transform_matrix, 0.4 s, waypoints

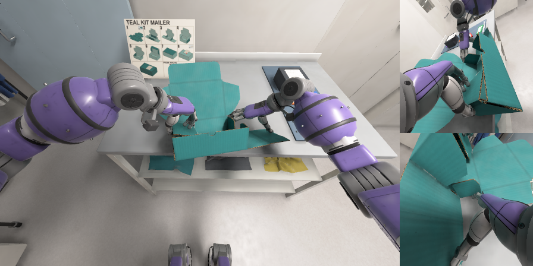R 520 -213 843, -4 -13 -99, 34 93 -13, 96, tips 15 -31 114, 26 139 101, 5 154 101, -17 145 97. L 443 55 949, 4 4 -100, -56 83 2, 44, tips 9 -2 124, 22 -66 123, 6 -58 121, -10 -40 63. Base. Head 0 54. Camera 149 0 1326, 58 0 -81, 0 -100 0
right matrix: -0.938 0.344 -0.042 0.520 0.347 0.929 -0.128 -0.213 -0.005 -0.134 -0.991 0.843; gripper: 0.096; thumb: 0.015 -0.031 0.114; index: 0.026 0.139 0.101; middle: 0.005 0.154 0.101; ring: -0.017 0.145 0.097
left matrix: -0.828 -0.560 0.037 0.443 -0.558 0.829 0.044 0.055 -0.055 0.016 -0.998 0.949; gripper: 0.044; thumb: 0.009 -0.002 0.124; index: 0.022 -0.066 0.123; middle: 0.006 -0.058 0.121; ring: -0.010 -0.040 0.063
base: 0.000 0.000 0.000
head: 0.001 0.951

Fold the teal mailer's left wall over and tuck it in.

right matrix: -0.944 0.326 -0.040 0.518 0.329 0.937 -0.118 -0.205 -0.002 -0.125 -0.992 0.842; thumb: 0.020 -0.030 0.115; index: 0.039 0.149 0.087; ring: -0.018 0.145 0.098
left matrix: -0.831 -0.554 0.041 0.444 -0.554 0.832 0.031 0.048 -0.051 0.003 -0.999 0.947; gripper: 0.020; thumb: 0.018 -0.058 0.111; index: 0.021 -0.054 0.120; middle: 0.006 -0.053 0.119; ring: -0.010 -0.041 0.059
head: 0.003 0.950
